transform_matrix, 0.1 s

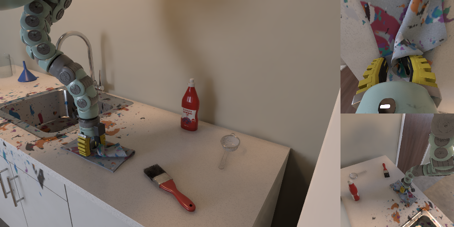R 167 -129 27, 0 0 -100, 100 5 0, 43. Camera -323 -785 520, 76 51 -41, 57 -82 2
matrix: -0.052 0.999 0.000 0.167 0.999 0.052 -0.004 -0.129 -0.004 0.000 -1.000 0.027; gripper: 0.043

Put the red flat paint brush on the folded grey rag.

matrix: -0.026 1.000 0.000 0.166 1.000 0.026 -0.004 -0.129 -0.004 0.000 -1.000 0.042; gripper: 0.039
